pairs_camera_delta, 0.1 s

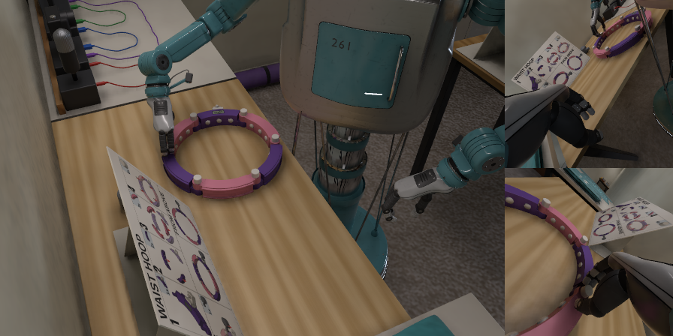R -228 -62 1261, -2 70 72, 13 71 -69, 31, tips 15 22 124, 21 66 124, 4 70 125. L 332 99 1011, 0 71 70, 100 -3 3, 32, tips 15 -23 124, 22 -70 126, 4 -71 126. Base. Camera 897, 0 -71 -70

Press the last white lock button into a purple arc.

R: position x=+0 y=+1 z=+0 grip=+1 thumb thumb_x=+0 thumb_y=+3 thumb_z=+1 index index_x=+0 index_y=+7 index_z=+2 middle middle_x=+0 middle_y=+0 middle_z=+1 | L: position x=+0 y=+0 z=+0 grip=+1 thumb thumb_x=+0 thumb_y=+1 thumb_z=+0 middle middle_x=+0 middle_y=+1 middle_z=+0 | base forward=+0 left=+0 turn_left=+0.0
